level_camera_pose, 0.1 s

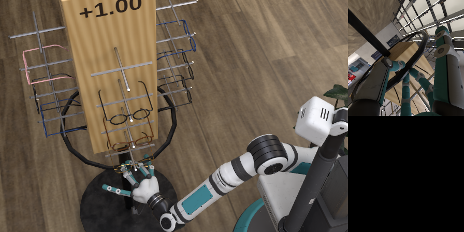R -142 1585 913, -65 -6 76, 4 -100 -5, 16, tips 0 -16 146, 95 -31 143, 9 13 146, -10 13 146, -89 -29 145. Camera 2346, 1 81 58, 100 -2 0
R465896478435494576504400495016t500500500i500500500m500500500r500500500l500500500

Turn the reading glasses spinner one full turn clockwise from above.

R465897477437494577504400495017t500499500m500501500r500501500
